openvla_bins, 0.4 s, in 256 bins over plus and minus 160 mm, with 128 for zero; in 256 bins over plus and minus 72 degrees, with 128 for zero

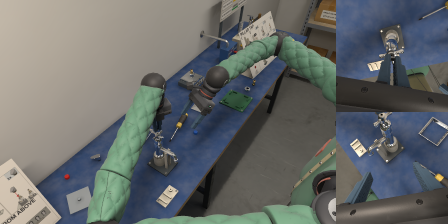R 87 28 1061, -49 78 39, -41 -61 68, 80. L -43 62 1015, 3 73 68, 91 -31 29, 7. Base. Camera 965, -3 -73 -68

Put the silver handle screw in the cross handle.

128 128 128 128 128 128 186 128 131 128 128 128 128 12 128 128 128
